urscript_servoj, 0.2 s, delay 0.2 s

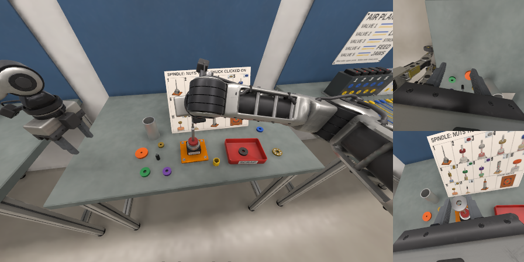R joints 76 19 -77 118 32 -95 -103, 474 14 251, 75 15 -64, 20 -98 0, 36. L joints 113 76 -116 110 94 -85 117, 388 371 181, 0 0 -100, 99 -10 0, 58. Torso joints 484. Base. Head 0 46. Camera 121 0 509, 70 0 -72, 0 -100 0
servoj([1.3291, 0.3257, -1.3522, 2.0531, 0.5579, -1.6578, -1.7996]) # right
rq_move(172) # right
servoj([1.9651, 1.3305, -2.0181, 1.9194, 1.6322, -1.4822, 2.0349]) # left
rq_move(121) # left
set_torso([0.484])
set_base([0.000, 0.000, 0.0000])
set_head([-0.0007, 0.8021])

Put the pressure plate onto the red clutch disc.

servoj([1.3177, 0.3258, -1.3654, 2.0459, 0.5399, -1.6434, -1.7947]) # right
rq_move(202) # right
servoj([1.9650, 1.3313, -2.0180, 1.9192, 1.6326, -1.4816, 2.0341]) # left
set_head([-0.0024, 0.8011])
